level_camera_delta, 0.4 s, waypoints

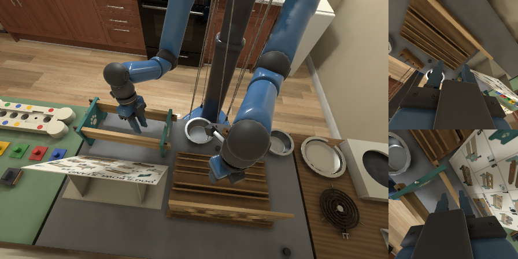R -166 614 370, 20 94 -27, -46 -15 -87, 28. L 119 500 152, 0 100 2, -92 1 -39, 46. Base. Camera 833, 7 86 51, 100 -8 0

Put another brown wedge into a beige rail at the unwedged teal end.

R585518495499465502500 L522486482502494501500 B500500500
